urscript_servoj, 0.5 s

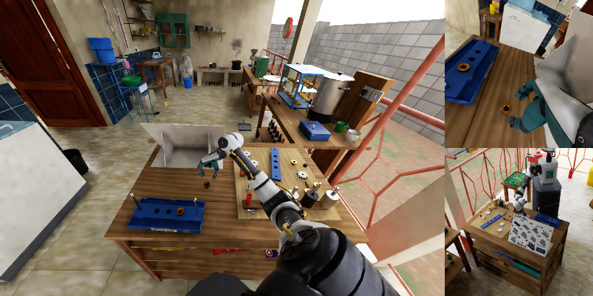R joints 25 38 95 67 -89 -18, 496 -341 872, -17 20 -97, 84 54 -4, 43, tips 15 18 124, 23 76 125, 6 76 125, -10 40 66, -22 39 60. Torso joints 319. Base. Head -40 36. Camera 86 -61 1432, 59 -52 -62, -64 -76 3
servoj([0.4357, 0.6710, 1.6504, 1.1732, -1.5526, -0.3219])
rq_move(140)
set_thumb([0.015, 0.018, 0.124])
set_index([0.023, 0.076, 0.125])
set_middle([0.006, 0.076, 0.125])
set_ring([-0.010, 0.040, 0.066])
set_little([-0.022, 0.039, 0.060])
set_torso([0.319])
set_base([0.000, 0.000, 0.0000])
set_head([-0.7001, 0.6203])

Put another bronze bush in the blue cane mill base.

servoj([0.3326, 0.6667, 1.8407, 0.9921, -1.4632, -0.3420])
rq_move(141)
set_thumb([0.015, 0.017, 0.124])
set_little([-0.021, 0.039, 0.060])
set_base([0.000, 0.000, -0.0004])
